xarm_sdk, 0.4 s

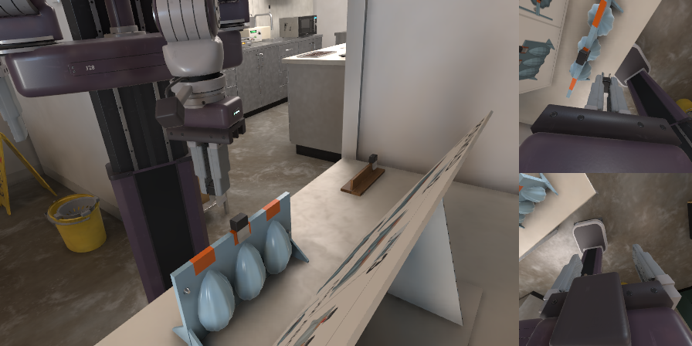R 331 -248 286, 0 0 -100, 0 -100 0, 94. L 395 16 172, 0 1 -100, -77 -63 0, 13. Base. Camera 801 -109 388, -81 40 -44, 47 88 -7
right.set_servo_cartesian([330.7, -248.5, 285.5, 180.0, 0.1, 0.0])
right.set_gripper_position(850)
left.set_servo_cartesian([395.2, 16.2, 172.5, -179.9, 0.4, -50.8])
left.set_gripper_position(116)
base.move(0.0, 0.0, 0.0)

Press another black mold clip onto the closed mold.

right.set_servo_cartesian([331.4, -248.7, 285.3, 180.0, 0.1, 0.0])
left.set_servo_cartesian([458.3, -39.0, 169.0, -180.0, 0.1, -62.0])
left.set_gripper_position(0)
base.move(0.1, 0.0, 0.0)
